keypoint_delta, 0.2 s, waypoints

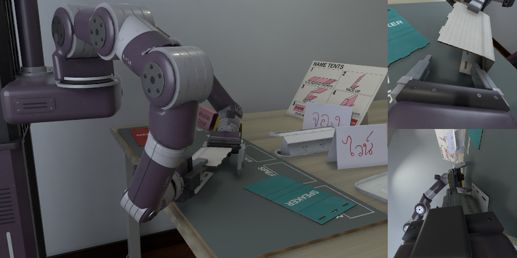R 18 311 796, 53 -2 85, 6 100 -2, 2. L 78 369 917, -19 51 -84, -97 1 23, 94. Base. Camera 400, 0 27 96, 100 0 0

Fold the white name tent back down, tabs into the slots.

R501504498501512501496503503 L499502499501501501501499501 B500500500
